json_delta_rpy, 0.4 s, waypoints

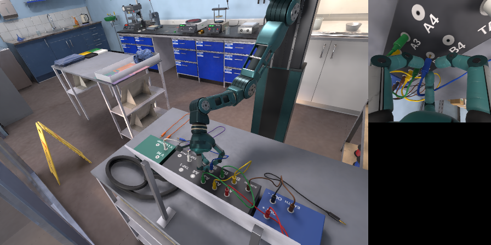R 633 -42 901, 4 32 -95, -99 -13 -9, 23, tips 0 -20 136, 17 10 136, -17 10 137. Base. Camera 1043 224 1503, -59 -54 -60, -59 79 -12

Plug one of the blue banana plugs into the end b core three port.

{"arm": {"position": {"x": 4.1, "y": 4.2, "z": 2.1}, "rotation": {"roll": -15.9, "pitch": 1.3, "yaw": 12.9}, "thumb": {"thumb_x": 0.0, "thumb_y": 0.2, "thumb_z": 0.1}, "index": {"index_x": 0.1, "index_y": 0.0, "index_z": -0.1}, "middle": {"middle_x": -0.2, "middle_y": 0.2, "middle_z": 0.0}}, "base": {"forward": -0.1, "left": 0.0, "turn_left": 0.0}}
